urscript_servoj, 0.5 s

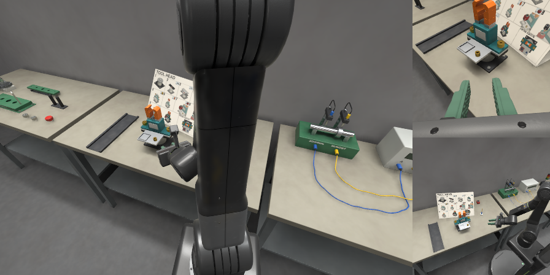R joints -17 17 133 148 33 18, 375 223 230, 70 52 -50, 59 -81 -1, 30. Torso joints 539. Base. Camera -88 12 736, 72 10 -68, 14 -99 0
servoj([-0.3040, 0.2959, 2.3222, 2.5917, 0.5717, 0.3148])
rq_move(184)
set_torso([0.539])
set_base([0.000, 0.000, 0.0000])

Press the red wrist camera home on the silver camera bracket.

servoj([-0.0900, 0.3518, 2.0650, 1.8784, 0.5707, 0.8358])
rq_move(110)
set_base([0.000, 0.000, 0.0002])
